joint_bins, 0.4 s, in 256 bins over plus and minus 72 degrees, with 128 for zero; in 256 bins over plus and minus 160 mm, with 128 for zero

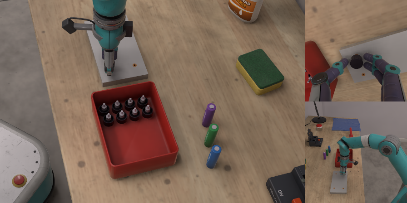R joints 76 37 80 -21 74 -126, 171 -440 43, -1 -1 -100, 86 50 -1, 26, tips 0 -21 123, 10 19 123, -10 20 124. Torso joints 530. Camera -379 -769 832, 53 21 -82, 47 -88 8

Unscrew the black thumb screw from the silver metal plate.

128 128 127 128 129 212 65 128 128 128 128 128 128 128 128 128 128
